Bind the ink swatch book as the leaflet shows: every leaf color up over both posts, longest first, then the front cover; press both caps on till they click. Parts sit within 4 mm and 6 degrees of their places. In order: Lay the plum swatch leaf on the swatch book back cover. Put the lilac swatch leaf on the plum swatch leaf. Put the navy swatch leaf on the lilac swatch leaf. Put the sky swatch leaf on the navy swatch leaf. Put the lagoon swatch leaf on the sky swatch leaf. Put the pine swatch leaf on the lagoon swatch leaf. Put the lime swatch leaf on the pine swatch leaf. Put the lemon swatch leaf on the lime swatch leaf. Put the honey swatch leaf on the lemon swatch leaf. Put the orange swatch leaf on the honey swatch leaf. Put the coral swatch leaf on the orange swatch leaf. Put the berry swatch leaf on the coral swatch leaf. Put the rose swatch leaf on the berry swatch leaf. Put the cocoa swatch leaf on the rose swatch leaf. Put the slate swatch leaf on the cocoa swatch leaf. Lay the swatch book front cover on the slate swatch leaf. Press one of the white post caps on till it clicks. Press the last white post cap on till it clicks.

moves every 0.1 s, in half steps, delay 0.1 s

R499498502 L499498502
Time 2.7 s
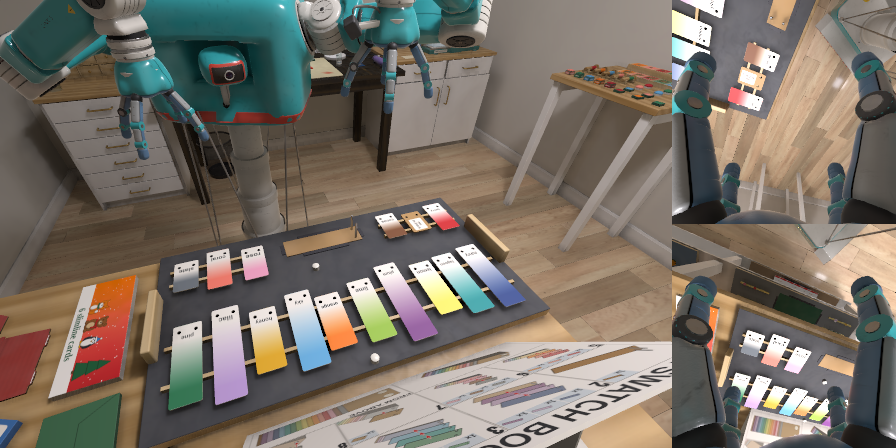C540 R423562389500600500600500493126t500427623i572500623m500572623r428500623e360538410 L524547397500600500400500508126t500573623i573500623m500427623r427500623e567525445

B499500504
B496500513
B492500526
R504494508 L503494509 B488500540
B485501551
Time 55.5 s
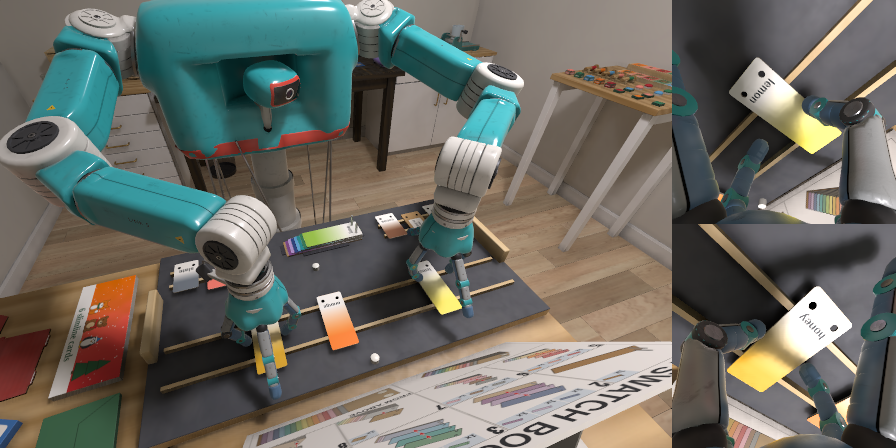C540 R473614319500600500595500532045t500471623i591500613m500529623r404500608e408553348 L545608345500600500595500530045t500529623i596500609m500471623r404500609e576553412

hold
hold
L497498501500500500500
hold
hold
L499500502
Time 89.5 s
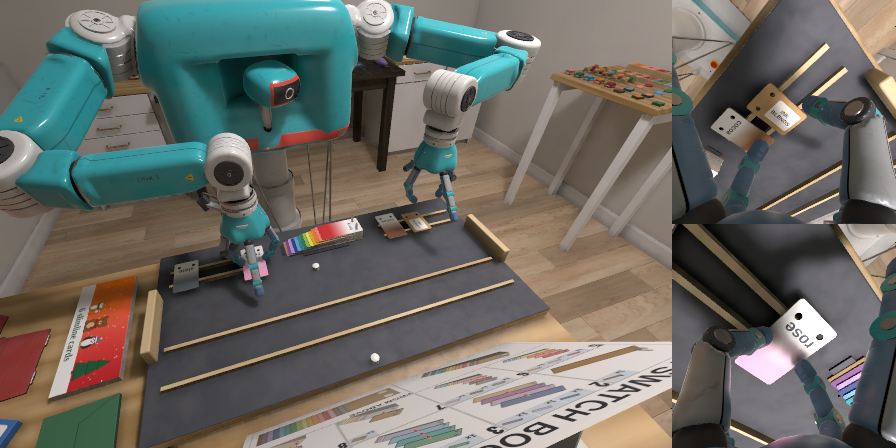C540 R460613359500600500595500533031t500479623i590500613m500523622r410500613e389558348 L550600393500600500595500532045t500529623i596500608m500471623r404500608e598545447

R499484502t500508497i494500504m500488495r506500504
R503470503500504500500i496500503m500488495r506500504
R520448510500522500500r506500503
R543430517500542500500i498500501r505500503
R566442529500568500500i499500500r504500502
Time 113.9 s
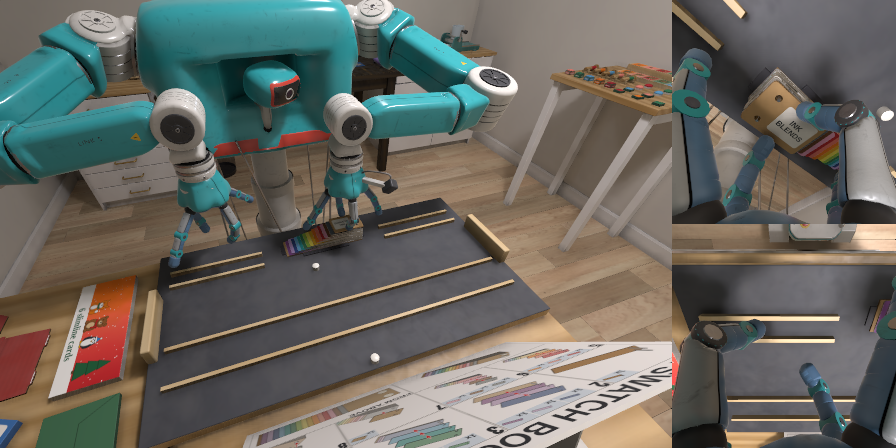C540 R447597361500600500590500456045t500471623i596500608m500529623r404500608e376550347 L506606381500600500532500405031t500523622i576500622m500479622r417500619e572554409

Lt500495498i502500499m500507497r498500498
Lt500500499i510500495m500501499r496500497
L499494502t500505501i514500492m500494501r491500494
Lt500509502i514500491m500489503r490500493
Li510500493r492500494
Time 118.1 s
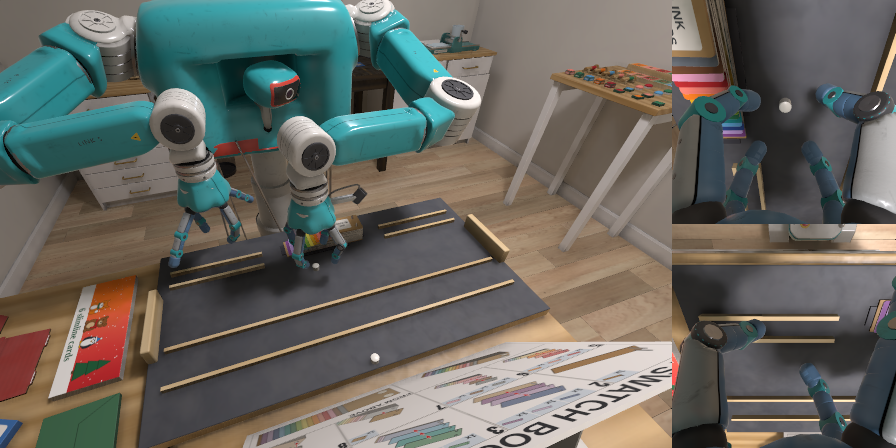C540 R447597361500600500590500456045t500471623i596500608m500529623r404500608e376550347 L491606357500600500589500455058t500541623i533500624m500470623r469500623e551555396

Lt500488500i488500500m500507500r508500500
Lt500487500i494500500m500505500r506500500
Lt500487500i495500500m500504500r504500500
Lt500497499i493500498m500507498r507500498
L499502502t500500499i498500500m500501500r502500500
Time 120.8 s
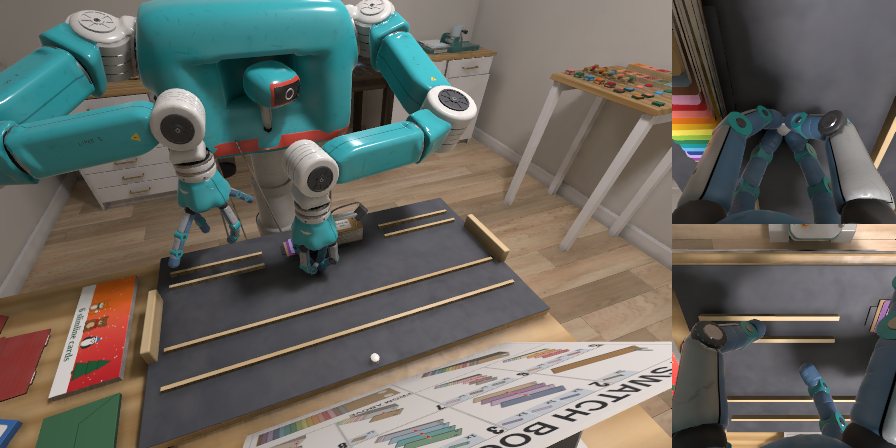C540 R447597361500600500590500456045t500471623i596500608m500529623r404500608e376550347 L491615357500600500589500455008t500510622i511500623m500488623r489500623e551560398

L504466508
L516442530
L533430556
L549444584
L557468599
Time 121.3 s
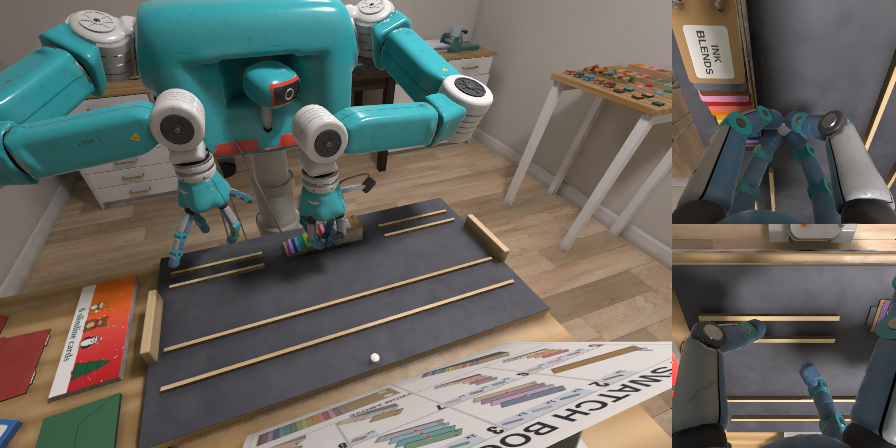C540 R447597361500600500590500456045t500471623i596500608m500529623r404500608e376550347 L496603365499600499589500455008t500510622i511500623m500488623r489500623e558555399

L552488589
L541500571
L527508548
L515508528
L507504513
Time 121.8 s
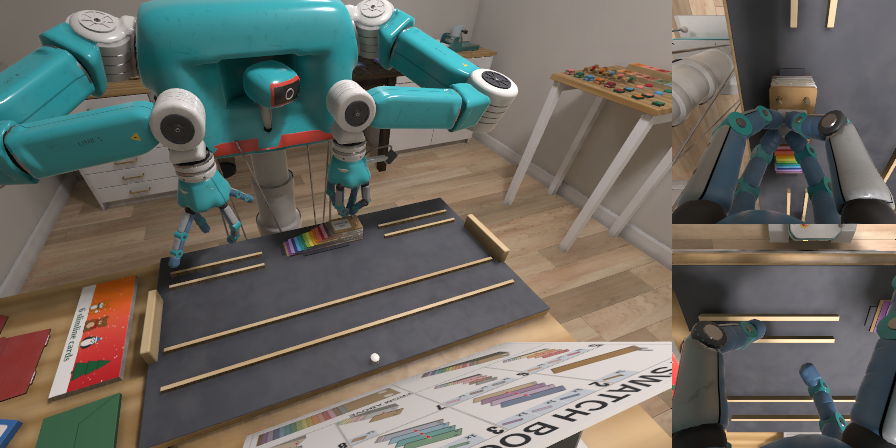C540 R447597361500600500590500456045t500471623i596500608m500529623r404500608e376550347 L507602384499600499589500455008t500510622i511500623m500488623r489500623e574556411

hold
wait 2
L504498501
L510498503
L511500504
L508502502
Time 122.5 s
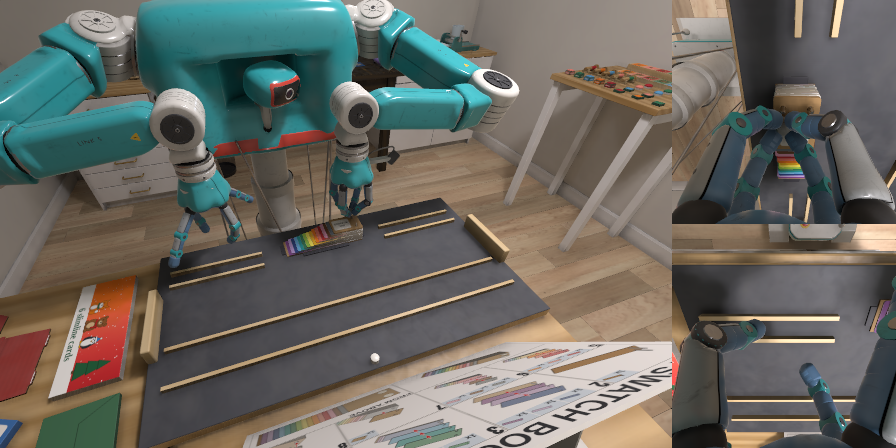C540 R447597361500600500590500456045t500471623i596500608m500529623r404500608e376550347 L509603385500600500589500455008t500510622i511500623m500488623r489500623e575556413

L503504503
L501504503
L499504502
L499502502
L497500501
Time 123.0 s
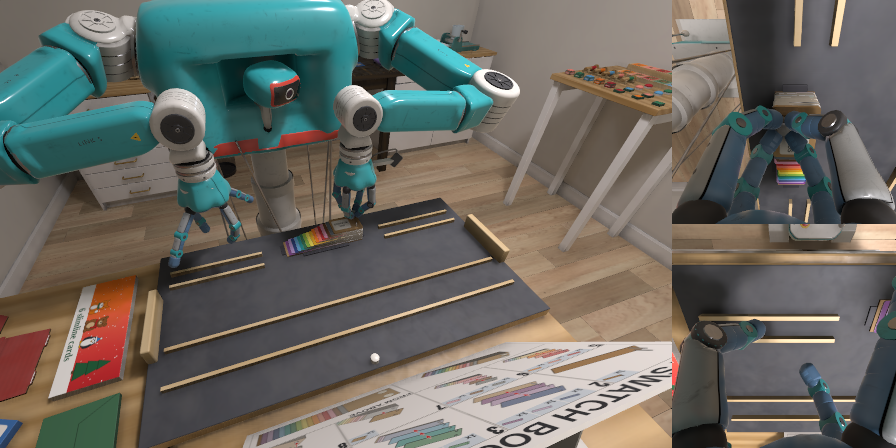C540 R447597361500600500590500456045t500471623i596500608m500529623r404500608e376550347 L510604385500600500589500455008t500510622i511500623m500488623r489500623e576557414

hold
hold
hold
L499500502
L499506502
L499510502
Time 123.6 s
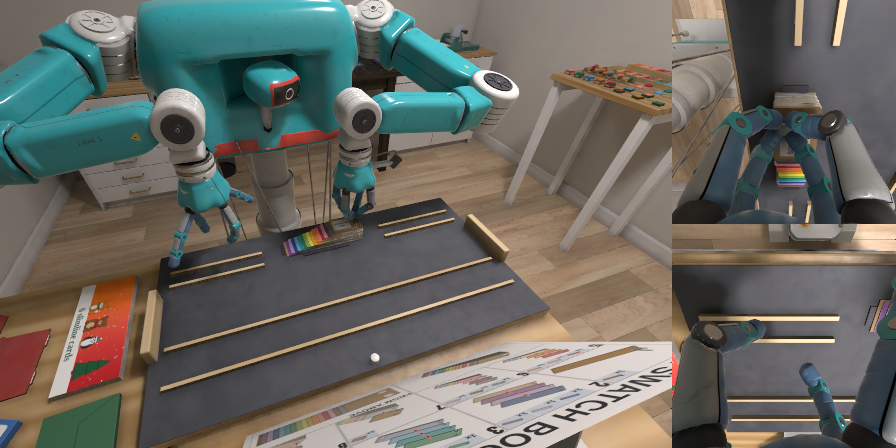C540 R447597361500600500590500456045t500471623i596500608m500529623r404500608e376550347 L510605385500600500589500455008t500510622i511500623m500488623r489500623e576557414

L500510500
L500512500
L499512502
Lr509500495
L501510503t500502501i501500501m500498501r499500501
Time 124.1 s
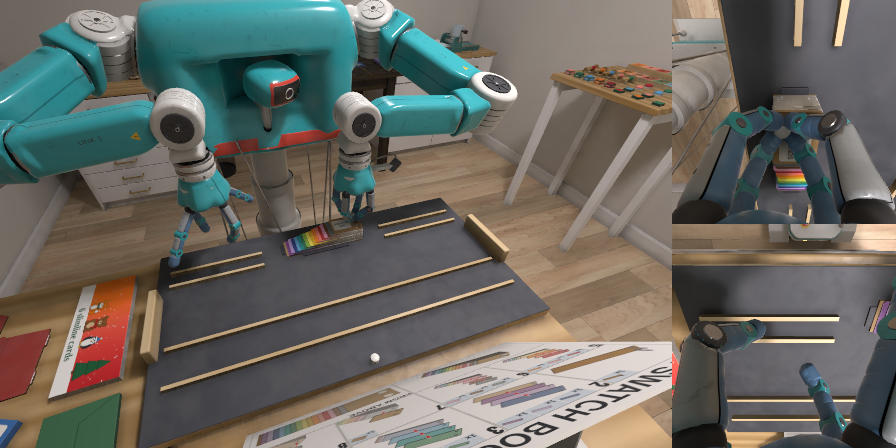C540 R447597361500600499590499456045t500471623i596500608m500529623r404500608e376550347 L510607385500600499589500455007t500510622i510500622m500489622r491500622e576558414

Lt500501501i499500500m500500501r501500500
L501510503503500499500t500498499i495500498m500505498r506500498
Lt500495497i491500495m500509495r509500495
Li492500496m500508496
Lt500495498
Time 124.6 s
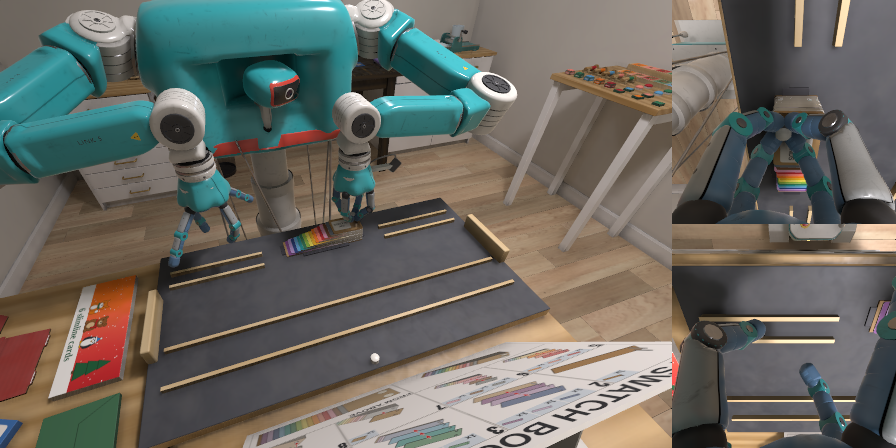C540 R447597361500600499590499456045t500471623i596500608m500529623r404500608e376550347 L510607385500600500589500455007t500510621i509500621m500490621r492500621e576558414

L500498500500500500500
Lt500497499i495500498m500505498r505500498
Lt500503500i502500500m500499500r498500500
Lt500507501i508500501m500493501r492500501
Lt500508502i510500502m500492502r490500502
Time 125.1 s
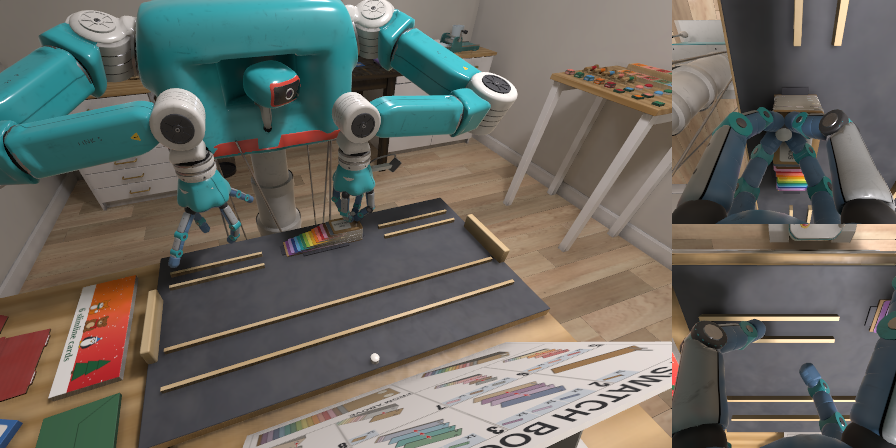C540 R447597361500600500590500456045t500471623i596500608m500529623r404500608e376550347 L510607385500600500589500455010t500512621i510500621m500489621r490500621e576558414

Lt500507502i509500502m500492502r491500502
Lt500506502i507500502m500494502r493500502
Lt500505501i506500501m500495501r494500501
Lt500505501i505500501m500495501
L501496503r495500501
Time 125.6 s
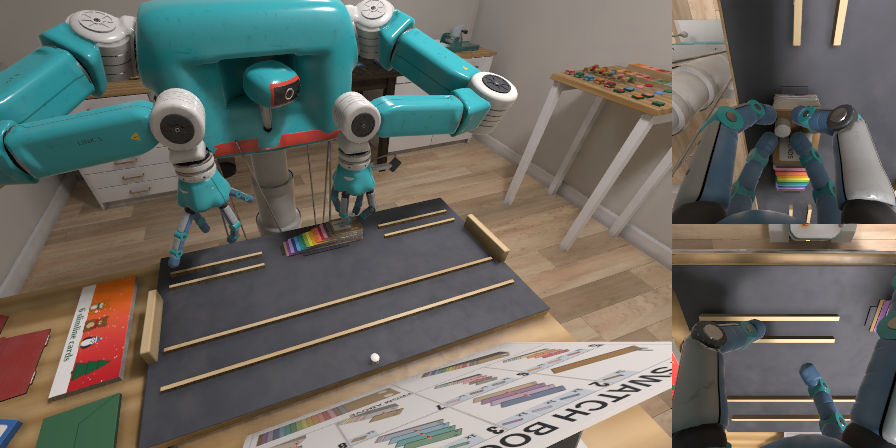C540 R447597361500600499590500456045t500471623i596500608m500529623r404500608e376550347 L510607384500600500589500455021t500518623i519500623m500483622r482500622e576558414

L501488504i500500501m500496502r496500502
L501482503t500500501i498500499m500500501r499500500
L499480502t500494498i492500497m500508497r508500497
L499486502t500498500i499500500m500502500r502500500
hold
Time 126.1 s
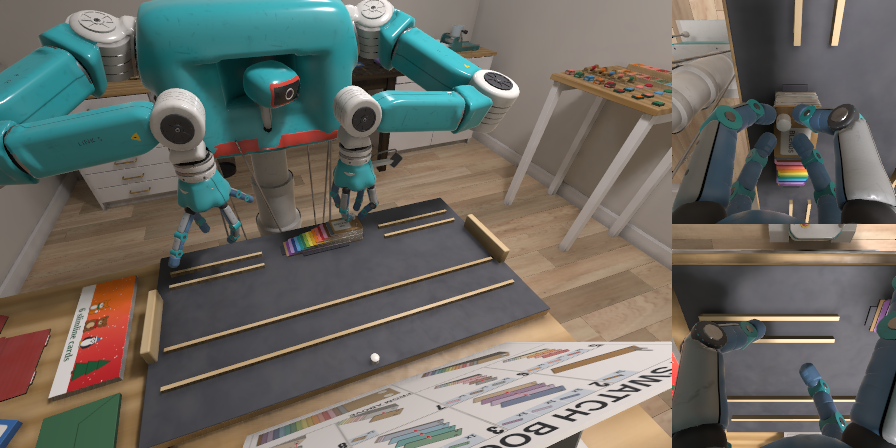C540 R447597361500600500590500456045t500471623i596500608m500529623r404500608e376550347 L510604385500600500589500455021t500517623i517500622m500483622r483500622e576557414

Li502500501m500498501r498500501
Lm500499500
Lt500498500i498500500m500502500r502500500
L500494500t500494500i495500500m500505500r505500500
L498492499m500505500
Lt500494500i495500500m500506500r505500500
Lt500494500i495500500m500506500r505500500
L499496502i495500500m500505500r505500500
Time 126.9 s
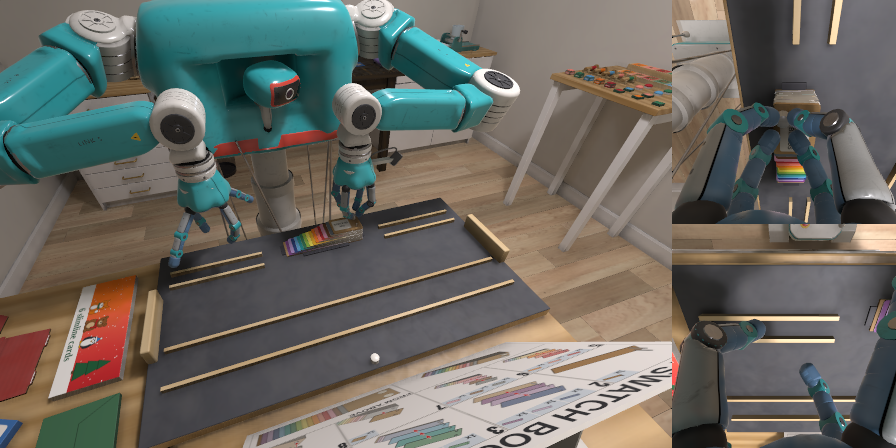C540 R447597361500600500590500456045t500471623i596500608m500529623r404500608e376550347 L510603385500600500589500455012t500512623i514500623m500487623r486500623e576556413

Lt500498499i497500499m500504499r503500499
Lt500491495i487500493m500514492r513500493
Lt500499500i498500500m500501500r502500500
Lt500501501m500499501
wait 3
L499500502
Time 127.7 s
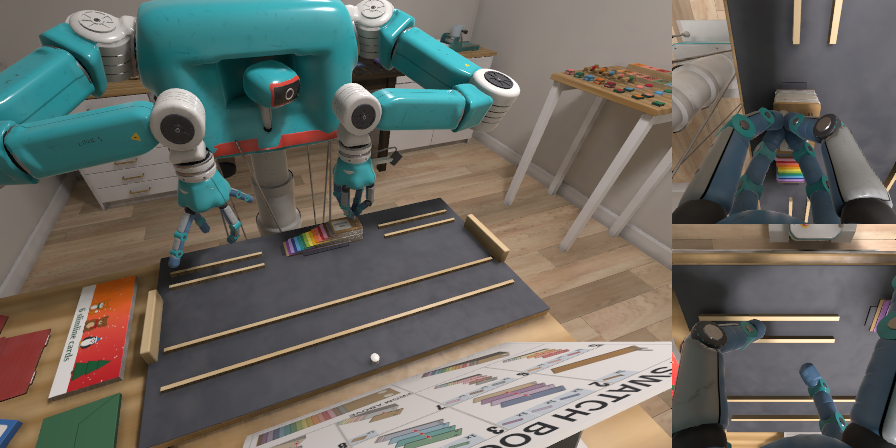C540 R447597361500600500590500456045t500471623i596500608m500529623r404500608e376550347 L510603385500600500589500455003t500508623i509500624m500492623r491500624e576556413

L499508502
L499512502
L499512502
L499512502
Lr502500500
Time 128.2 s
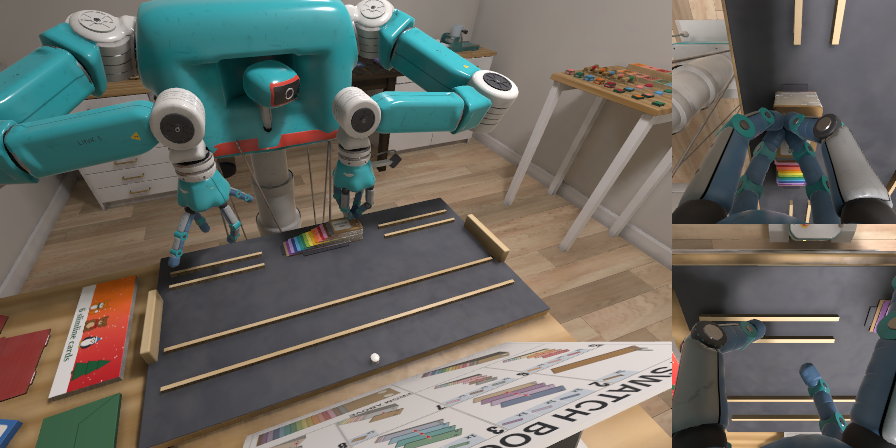C540 R447597361500600499590499456045t500471623i596500608m500529623r404500608e376550347 L510605385500600500589500455003t500508623i509500623m500492623r491500624e576557414

L500508500r502500499
Li498500499
Lr502500499
hold
L500506500i497500500
Lr503500499
Lt500499499
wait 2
L500502500t500506500i503500500m500494501r497500499
L500504500t500512499i510500499m500487500r490500498
Lt500512500i511500499m500486500r489500499
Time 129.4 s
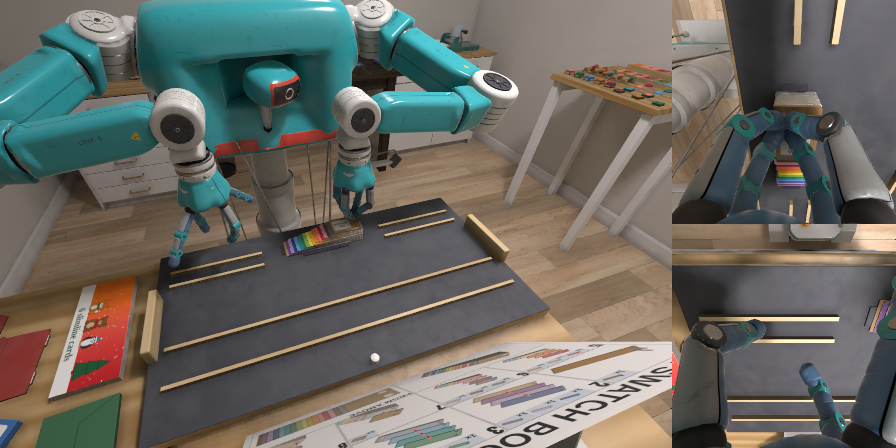C540 R447597361500600499590500456045t500471623i596500608m500529623r404500608e376550347 L510605385500600500589500455007t500511623i510500623m500490623r490500623e576557414

L499500502t500506500i512500500m500489500r492500500
L499492502t500501501i507500501m500497500r496500501
L499486502i501500501m500501500r499500501
L499480502t500499500m500503500
L501476498t500499500
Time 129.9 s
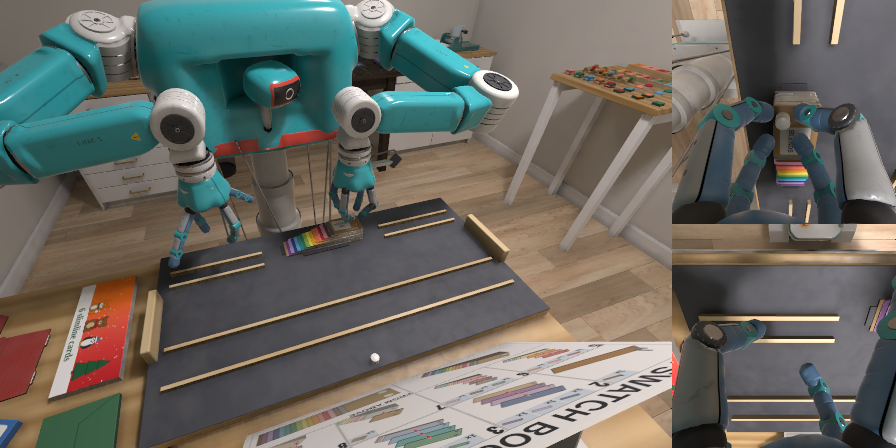C540 R447597361500600500590500456045t500471623i596500608m500529623r404500608e376550347 L510604385500600500589500455026t500519623i520500623m500480623r481500623e576557414

L501470475498500499500
L504470447i499500500
L506480412496500499500
L508492387492500498500
L509496375490500497500
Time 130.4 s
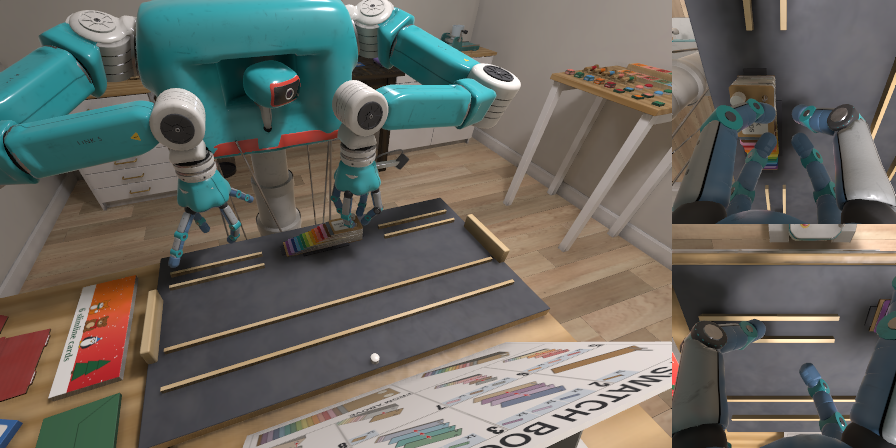C540 R447597361500600499590500456045t500471623i596500608m500529623r404500608e376550347 L511599370501600498589498455023t500519623i519500623m500481623r481500623e573553409

L510496373490500497500
L510496373490500497500
L509500375490500497500
L509516383492500498500
L510532394492500498500
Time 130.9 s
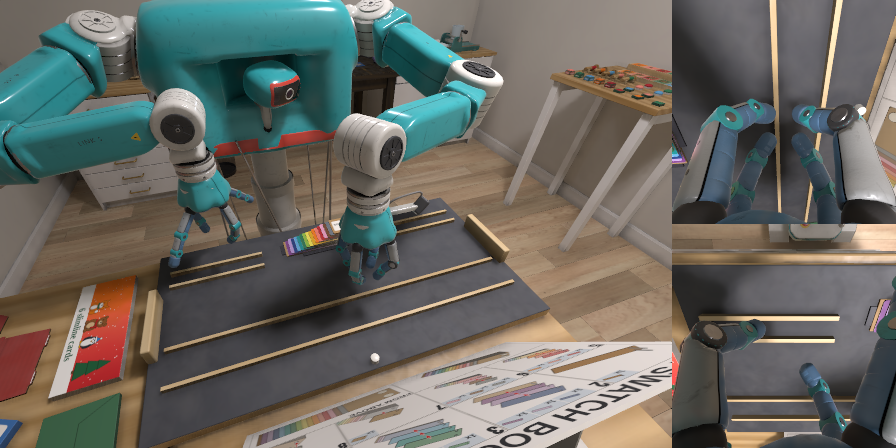C540 R447597361500600499590500456045t500471623i596500608m500529623r404500608e376550347 L514599336503600491589493455023t500519623i519500623m500482623r481500623e559548398

L509538404492500498500
L506536418492500498500
L504530434492500498500
L502524454
L500514473
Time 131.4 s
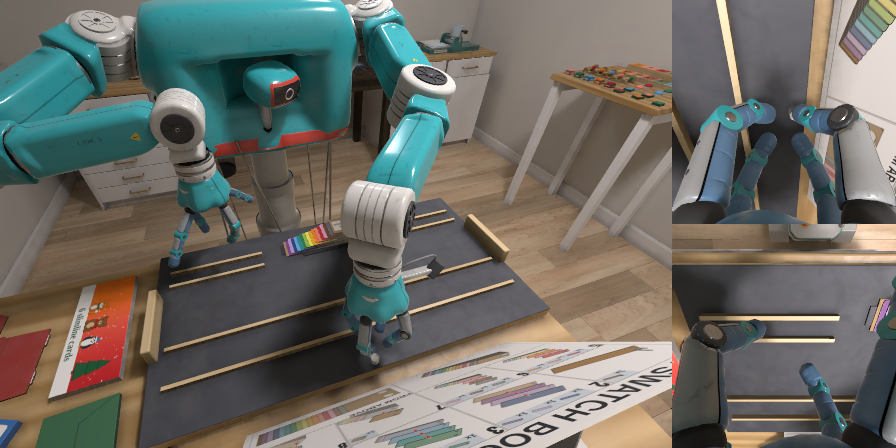C540 R447597361500600499590500456045t500471623i596500608m500529623r404500608e376550347 L516609314504599486589490456023t500519623i519500623m500482623r481500623e537548390

L500504487
hold
hold
hold
L499504502498500499500
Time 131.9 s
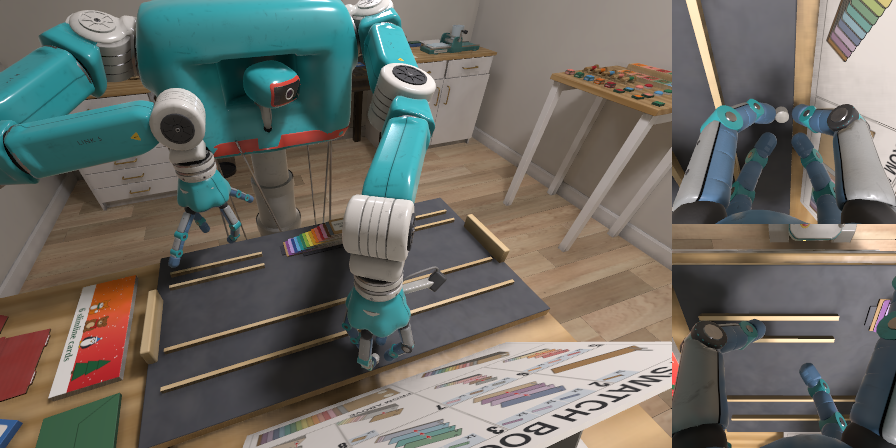C540 R447597361500600500590500456045t500471623i596500608m500529623r404500608e376550347 L516610311505599486589490456023t500519623i519500623m500482623r481500623e528547389

L502512501
L502516501498500499500
L500516500
L497512501
L499504502
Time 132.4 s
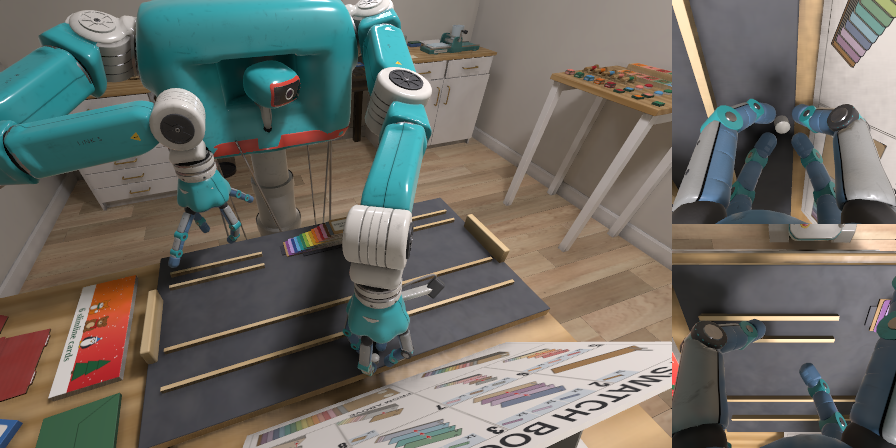C540 R447597361500600500590500456045t500471623i596500608m500529623r404500608e376550347 L516614311505599485589489456023t500519623i519500623m500482623r481500623e527549389

L499500502
hold
hold
L499498502t500495500i496500500m500504500r505500500
hold
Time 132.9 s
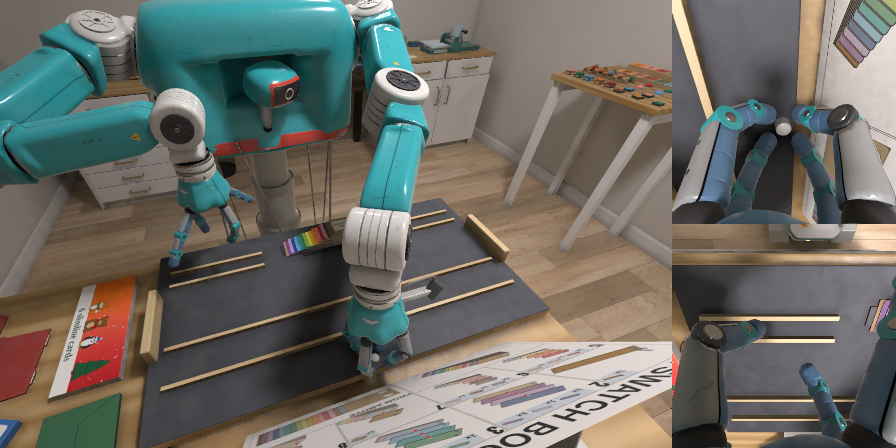C540 R447597361500600499590500456045t500471623i596500608m500529623r404500608e376550347 L516615311505599484589489456023t500518623i518500623m500482623r481500623e526549389

L500498500t500495500i496500500m500504500r505500500
Lt500495500i496500500m500504500r505500500
Lt500496500i496500500m500504500r505500500
Lt500497500i496500500m500504500
Lt500497499i497500499m500503499r504500498
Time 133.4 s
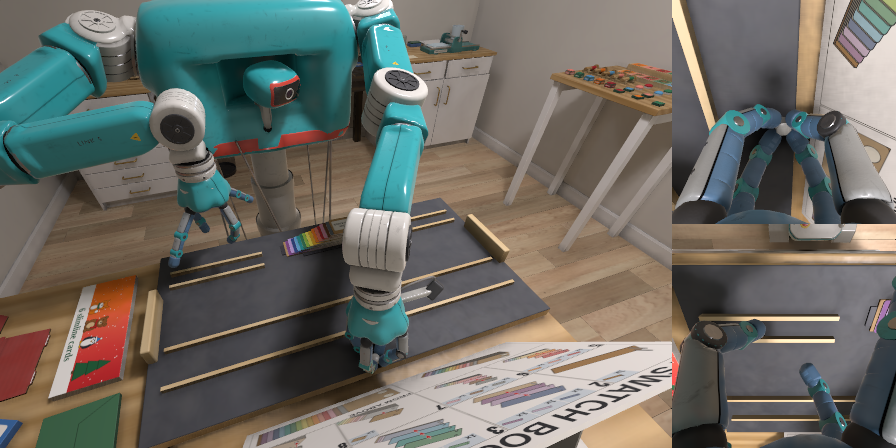C540 R447597361500600500590500456045t500471623i596500608m500529623r404500608e376550347 L516615311505599484589489456010t500511624i512500623m500487623r488500624e526549389

Lt500493496i492500496m500509496r510500495
Lt500491495i489500494m500512494r512500493
hold
hold
hold
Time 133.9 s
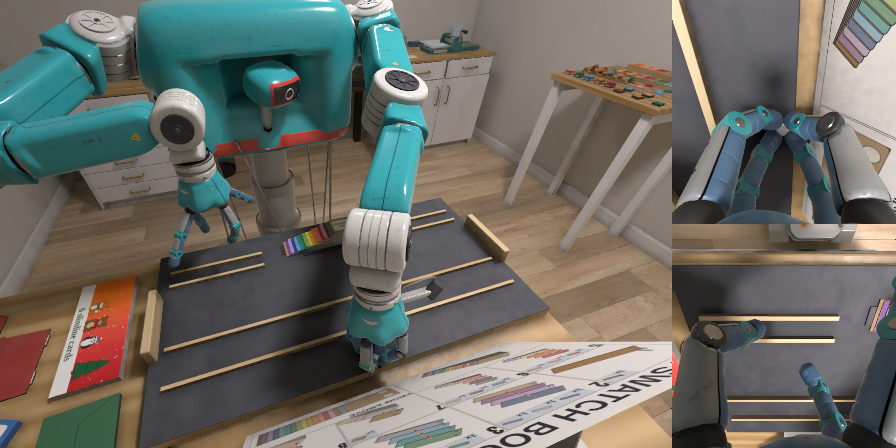C540 R447597361500600500590500456045t500471623i596500608m500529623r404500608e376550347 L516615311505599484589489456004t500508622i509500622m500490622r491500622e526549389

Lt500494497m500509495r509500496
hold
Lt500494497m500509495r508500496
Lt500496498i494500497m500507497r507500497
Li493500497
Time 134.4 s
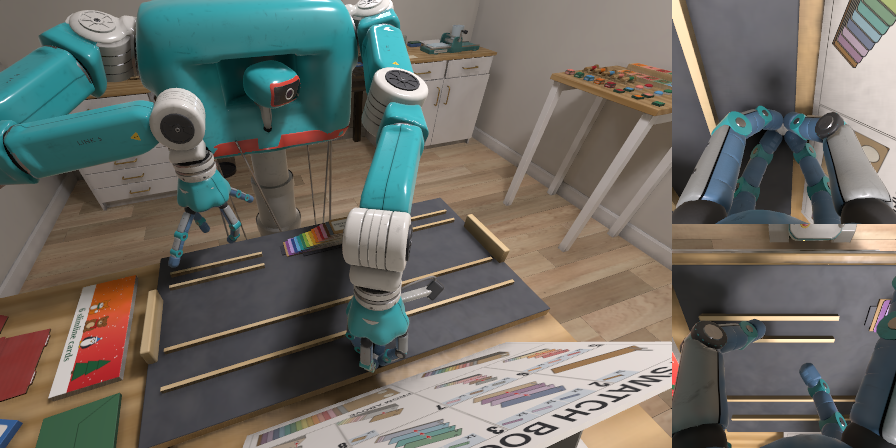C540 R447597361500600500590500456045t500471623i596500608m500529623r404500608e376550347 L516615311505599484589489456007t500509623i511500622m500488623r490500623e526549389

Lt500497499i495500498m500506498r505500498
Lt500499499i498500499m500502499r502500499
Lt500501500i500500499m500499500r499500500
Lt500502500i502500500m500498500r497500500
Lt500503500i503500500m500496500r496500500
Li502500500
Lm500496500
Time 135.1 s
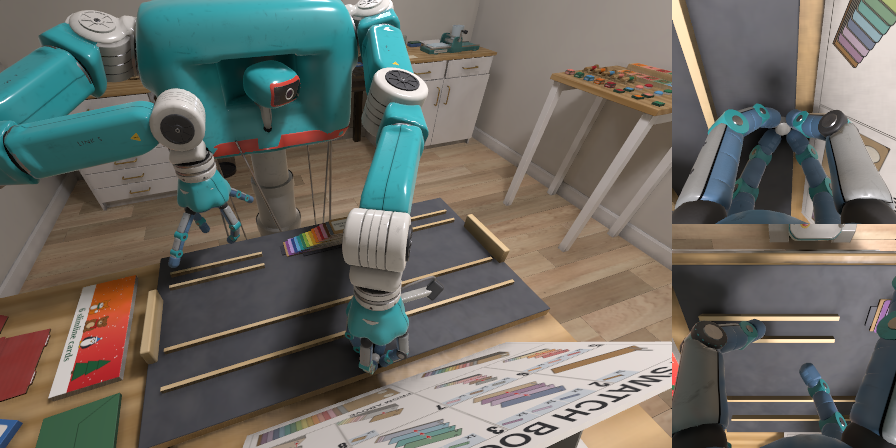C540 R447597361500600500590500456045t500471623i596500608m500529623r404500608e376550347 L516615311505599484589489456012t500512623i513500623m500486623r487500623e526549389

hold
Lm500496501
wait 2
L499498502m500497501
hold
L499500502
hold
L499500502
hold
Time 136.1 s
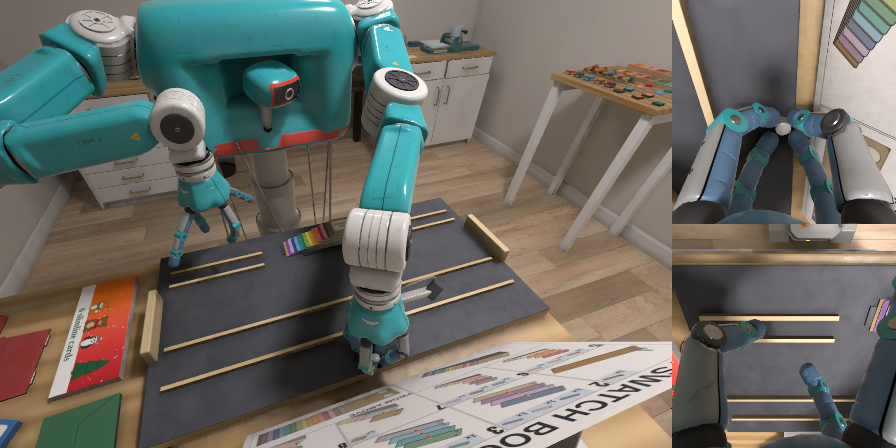C540 R447597361500600499590500456045t500471623i596500608m500529623r404500608e376550347 L516615311505599484589489456016t500513623i514500623m500484622r485500623e526549389

hold
Lt500496500i496500501m500502501r505500500
Lm500503501
Lm500503501
Lm500504500
Li498500499m500502499
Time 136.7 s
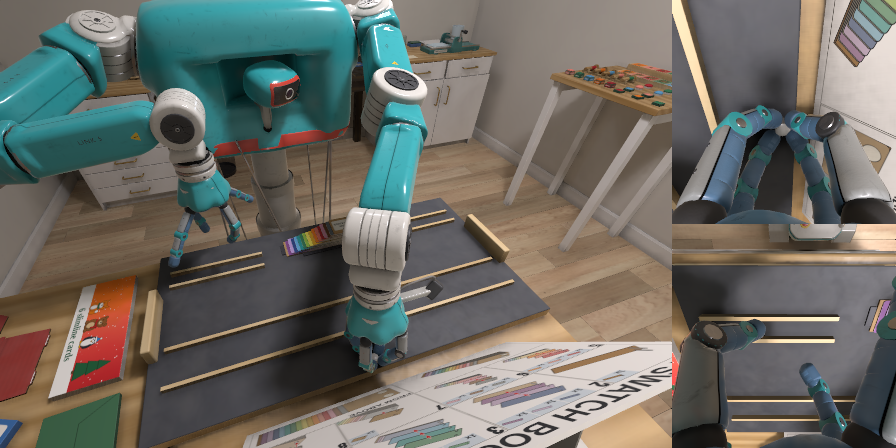C540 R447597361500600499590500456045t500471623i596500608m500529623r404500608e376550347 L516615311505599484589489456011t500510624i511500624m500486623r488500624e525549389

Lt500495497i493500496m500506497r508500496
Lt500492496i488500494m500510495r513500494
hold
hold
Lr511500494
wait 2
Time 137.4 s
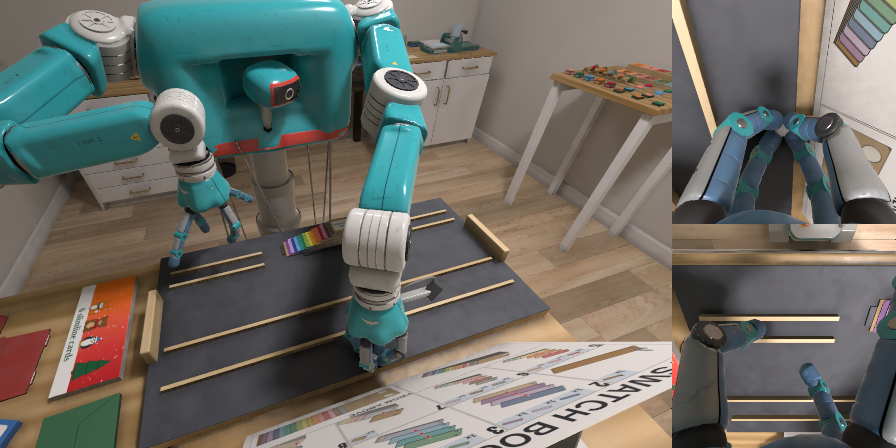C540 R447597361500600500590500456045t500471623i596500608m500529623r404500608e376550347 L516615311505599484589489456007t500509623i510500623m500488622r490500623e525549389

L501498503
L501492503t500496498i493500496m500506497r508500496
L501484503t500498499i495500498m500504498r506500497
L499474502
L499464502i494500497
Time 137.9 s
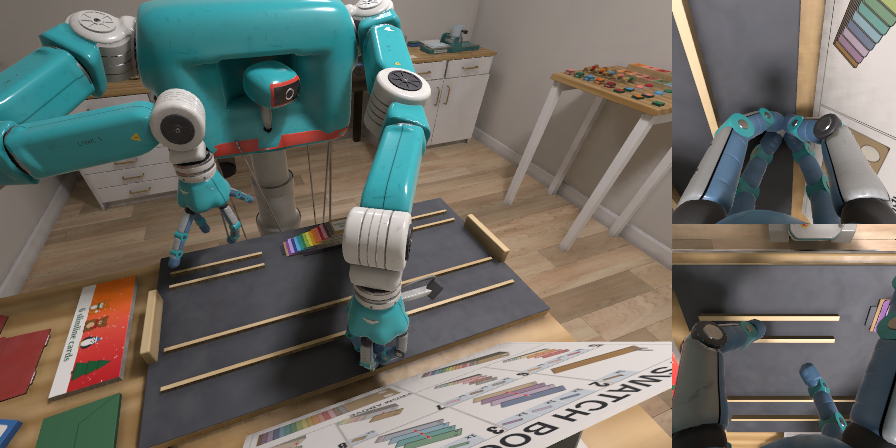C540 R447597361500600500590500456045t500471623i596500608m500529623r404500608e376550347 L516614311505599485589489456004t500507622i509500622m500489622r491500623e527549389

L499460504i493500496m500506497
L498454520
L495448538
L497446551502500501500t500496498i491500495m500509496r509500495
L493460571i489499495m500511495r510499495
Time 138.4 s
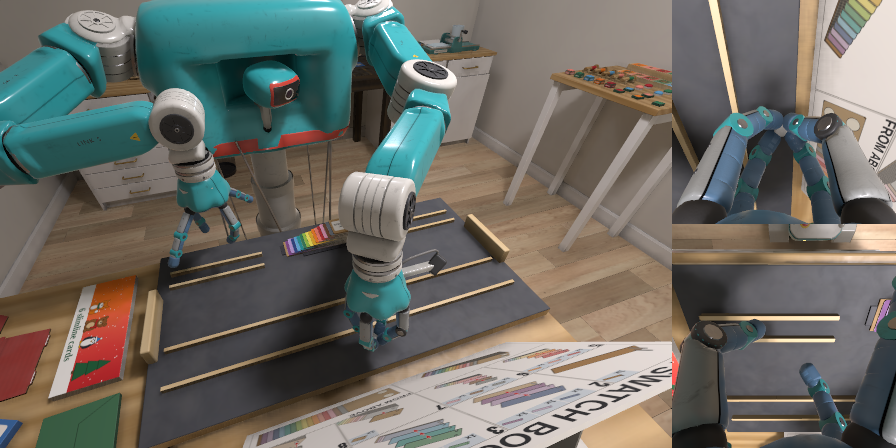C540 R447597361500600500590500456045t500471623i596500608m500529623r404500608e376550347 L516604314505599484589488456008t500508623i510500623m500486623r490500623e539546390

L491476591t500495497i488499494m500512494r512499494
L490488606504500501500i489499494r512499494
L489492624i489499494m500511495r512499494
L485496638504500501500i489499494r511499494
L484500648504500501500
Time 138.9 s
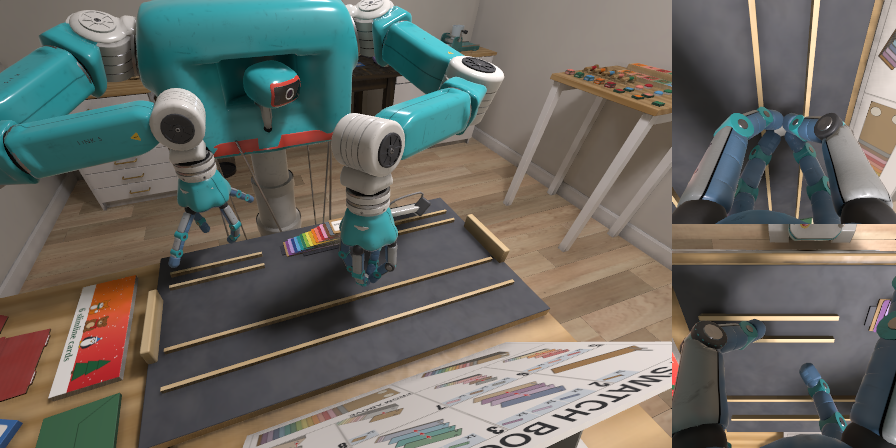C540 R447597361500600500590500456045t500471623i596500608m500529623r404500608e376550347 L513598339505599486589489456007t500507622i510500623m500486623r490500624e561547399

L484502646506500502500i489499494r511499494
L487512624i489499494r511499494
L490522600504500501500t500496498i489498494r511498494
L493522569i489498494r511498494
L496514541t500503502i503500502m500500502r498500501
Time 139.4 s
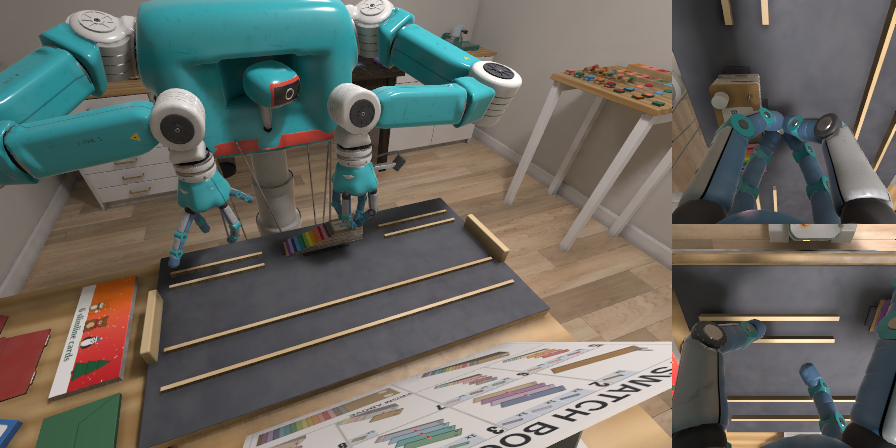C540 R447597361500600500590500456045t500471623i596500608m500529623r404500608e376550347 L510601373504599488589491456002t500506621i506500621m500491621r493500622e574552410

L496504520502500501500
L499494496500500500500
R499498502 Lt500501500
hold
hold
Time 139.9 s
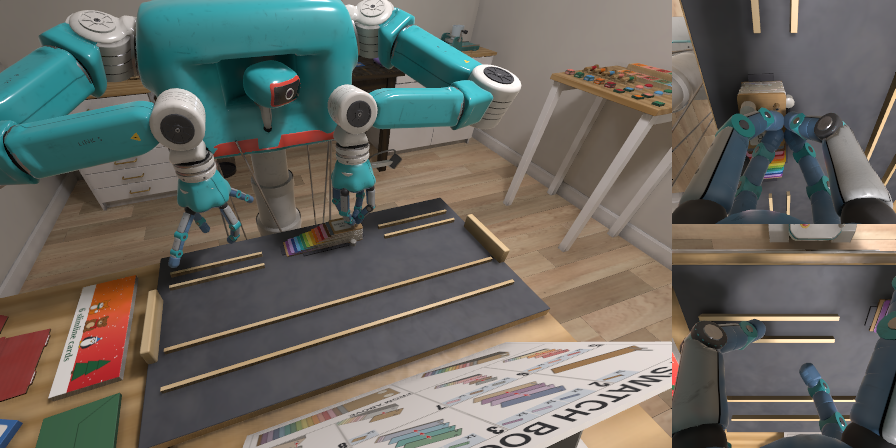C540 R447598361500600499590500456045t500471623i596500608m500529623r404500608e376550347 L510602377504599488589491456005t500509623i509500623m500490623r491500623e575554411

hold
L502492494504482501500t500506500i506500500m500494500r494500500
L504488489510462503500t500509500i509500500m500491500r491500500
L504488480515446505500
L505492476519434506500
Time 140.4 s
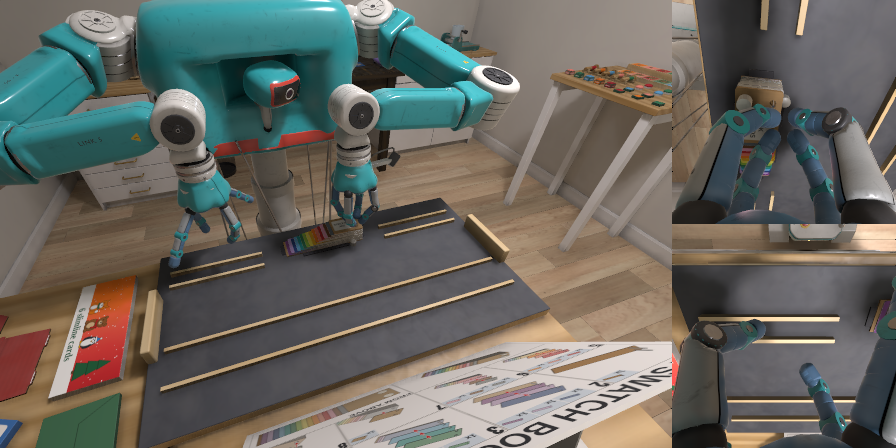C540 R447598361500600500590500456045t500471623i596500608m500529623r404500608e376550347 L510601375504600494596495473017t500516623i514500623m500485623r485500623e574554410

L506494475519428508500i503500500
L506496479519432506500
L505496485515450505500
L503496490510468503500
L501496496504484501500
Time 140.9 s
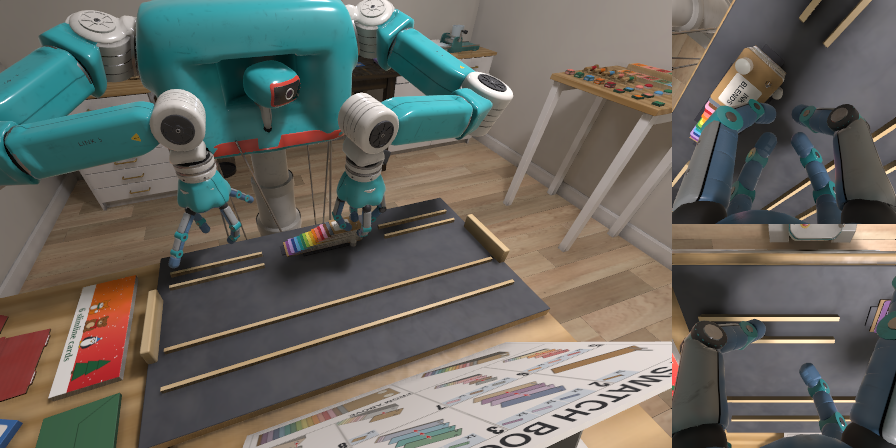C540 R447598361500600500590500456045t500471623i596500608m500529623r404500608e376550347 L512601370497599511596500527023t500518623i518500623m500482623r482500623e570556408

L500496500500494500500
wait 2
Li502500500r498500500
hold
Li504500501r496500501
Li504500501r496500501
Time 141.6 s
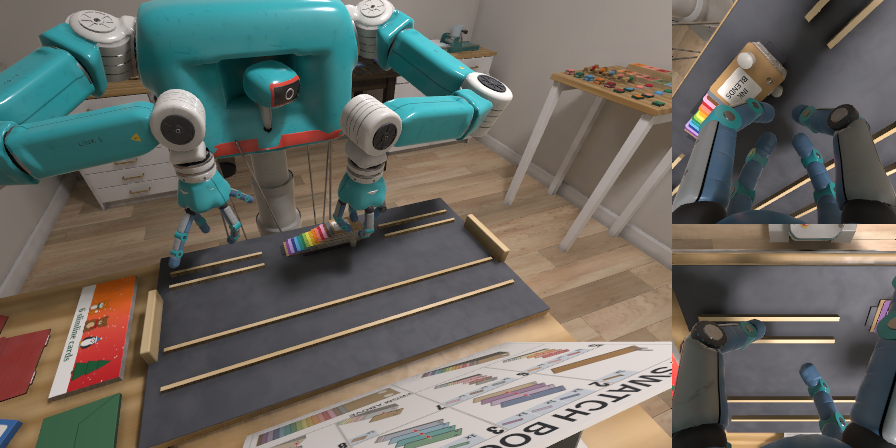C540 R447598361500600500590500456045t500471623i596500608m500529623r404500608e376550347 L512601370496599511595500532023t500518623i520500623m500482623r480500623e570556408

Li504500501r496500501
Li504500501r496500501
Li504500501r496500501
Li504500501r496500501
Li504500501r496500501
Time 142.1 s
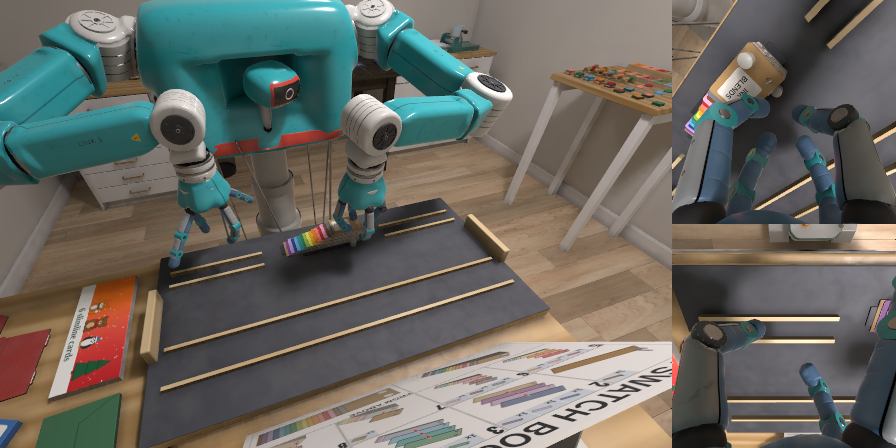C540 R447598361500600500590500456045t500471623i596500608m500529623r404500608e376550347 L512601370496599511595500532023t500518623i526500625m500482623r475500625e570556408

Li504500501r496500501
Li504500501r496500501
Li504500501r496500501
L499498502i506500501r494500501
L499500502i506500501r494500501
L499500502i506500501r494500501
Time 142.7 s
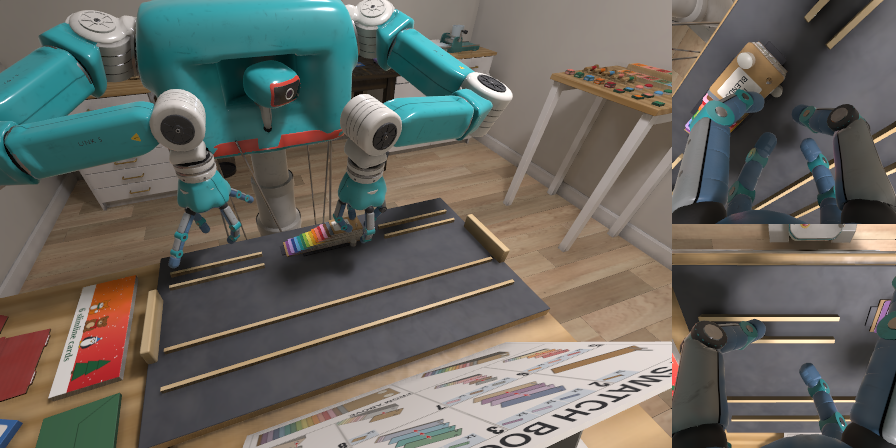C540 R447598361500600500590500456045t500471623i596500608m500529623r404500608e376550347 L512601369496599511595500532023t500518623i532500626m500482623r468500626e570556408

L499500502i506500501r494500501
L499502502i506500500r494500500
Li506500500r494500500
Li506500500r494500500
Li506500500r494500500
